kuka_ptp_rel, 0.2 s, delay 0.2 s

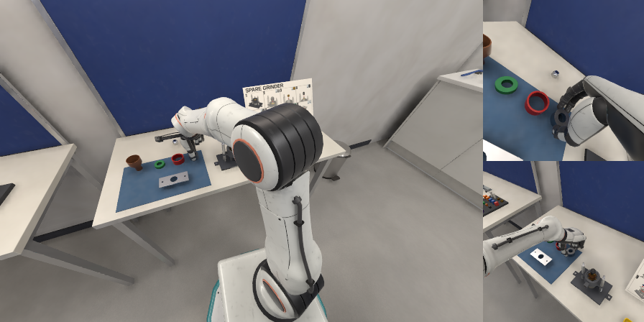R joints -22 14 103 -30 33 23, 661 230 34, 0 0 -100, 99 11 0, 40, tips 21 33 177, 34 94 178, 9 96 178, -14 60 80, -31 60 72. Torso joints 364. Camera 19 137 592, 68 -17 -72, -25 -97 0

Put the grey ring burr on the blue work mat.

GRIP(46.8)
SET_thumb({thumb_x 0.1, thumb_y -2.2, thumb_z 0.0})
SET_index({index_x 0.1, index_y 1.4, index_z 0.0})
SET_middle({middle_x 0.0, middle_y 1.5, middle_z 0.1})
